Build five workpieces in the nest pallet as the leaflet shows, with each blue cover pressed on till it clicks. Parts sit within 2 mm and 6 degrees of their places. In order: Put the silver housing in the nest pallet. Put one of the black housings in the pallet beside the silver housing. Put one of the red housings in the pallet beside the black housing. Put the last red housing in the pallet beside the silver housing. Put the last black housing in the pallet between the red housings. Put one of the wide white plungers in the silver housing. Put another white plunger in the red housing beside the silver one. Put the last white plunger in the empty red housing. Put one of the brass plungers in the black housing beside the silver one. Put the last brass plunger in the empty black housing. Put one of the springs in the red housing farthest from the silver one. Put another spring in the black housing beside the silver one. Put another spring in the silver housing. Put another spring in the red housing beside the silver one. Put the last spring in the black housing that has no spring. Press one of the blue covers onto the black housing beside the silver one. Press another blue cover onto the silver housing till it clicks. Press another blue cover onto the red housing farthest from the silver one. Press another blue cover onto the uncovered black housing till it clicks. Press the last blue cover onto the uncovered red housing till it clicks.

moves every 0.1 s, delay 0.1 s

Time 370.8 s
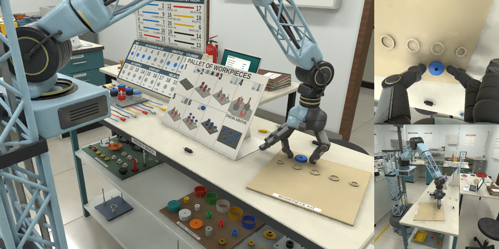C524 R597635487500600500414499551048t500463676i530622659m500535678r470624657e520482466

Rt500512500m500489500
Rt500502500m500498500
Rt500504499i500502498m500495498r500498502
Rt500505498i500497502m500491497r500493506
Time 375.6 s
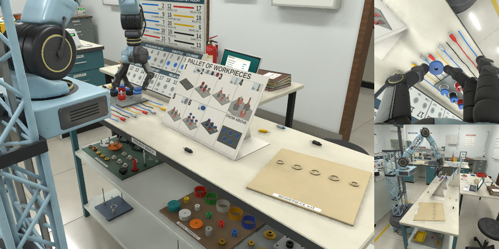C524 R447609599501600499400501508034t500469676i530600674m500527678r470600675e445446531

R465503556501497500500
R468504551
R471504544
R475506537
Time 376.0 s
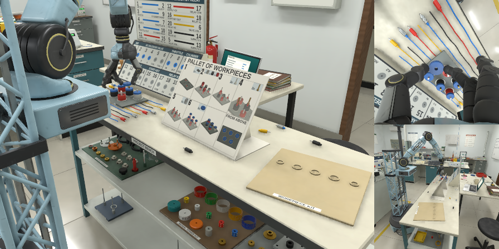C524 R433610620501600499400501504034t500469676i530600674m500527678r470600675e438456545

R480511529
R486517522
R493519512
R497517504
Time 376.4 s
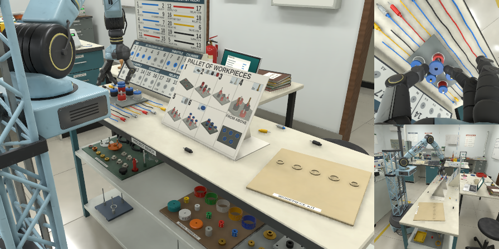C524 R423614636501600499400501504034t500469676i530600674m500527678r470600675e434464554

R499512501
R500507500
R501503500
hold
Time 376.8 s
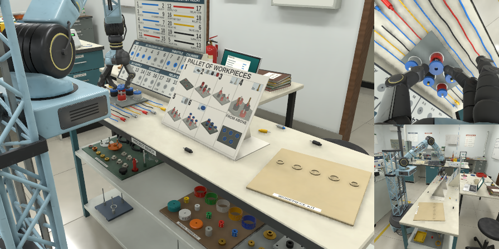C524 R422620637501600500400501504034t500469676i530600674m500527678r470600675e434468557

hold
hold
hold
R499500499500500501500
R499501499500500502500
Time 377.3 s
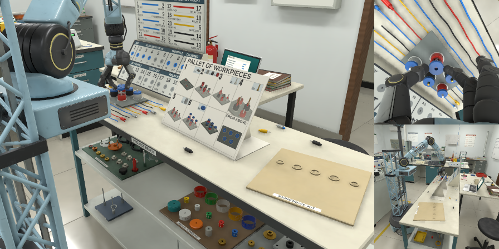C524 R422620637501600500400501504034t500469676i530600675m500527678r470600675e434468557

R500502499500500502500
R500502499
R500501499500500501500
hold
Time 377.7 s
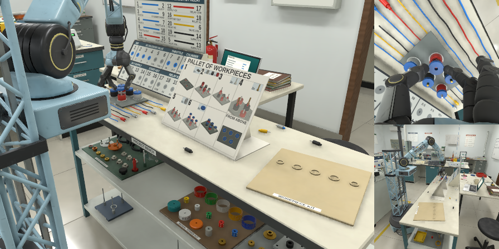C524 R422621637499600500400499504034t500469676i530600674m500527678r470600675e435469557

hold
hold
hold
R501501499
hold
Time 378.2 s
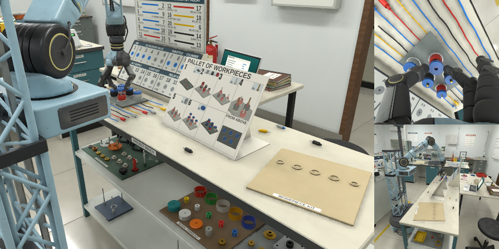C524 R422621636498600500400498504034t500469676i530600674m500527678r470600675e436469557

R500501500
R500502500
R500503500
R500504499
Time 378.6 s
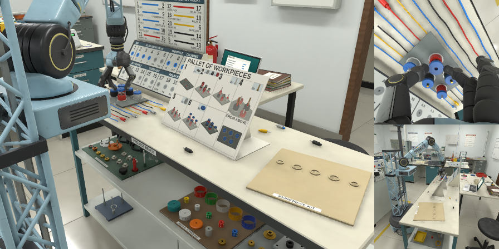C524 R422622636498600500400498504034t500469676i530600674m500527678r470600675e436469557

R499504499
R499504500
R500504500
R501504500
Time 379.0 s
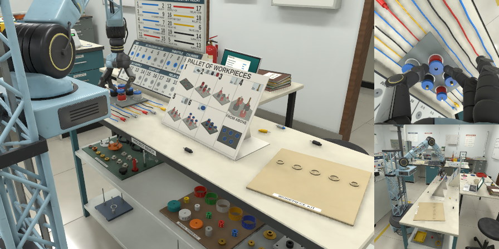C524 R422623636498600500400498504034t500469676i530600674m500527678r470600675e436470558

R501504499
R501504499
R501503499
R500502500
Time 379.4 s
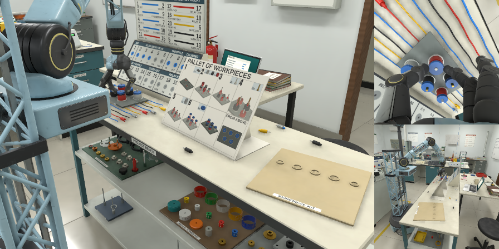C524 R422625636498600500400498504034t500469676i530600674m500527678r470600675e436471559

R500502500
hold
hold
hold
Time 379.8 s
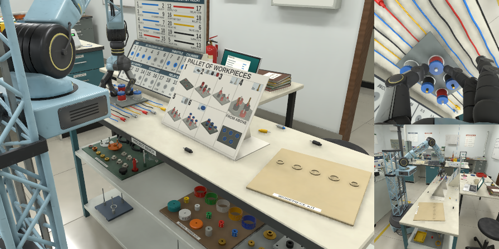C524 R422626636498600500400498504034t500469676i530600674m500527678r470600675e436472559

R500501500
R500502500
R500502500
R500502500
R500503500
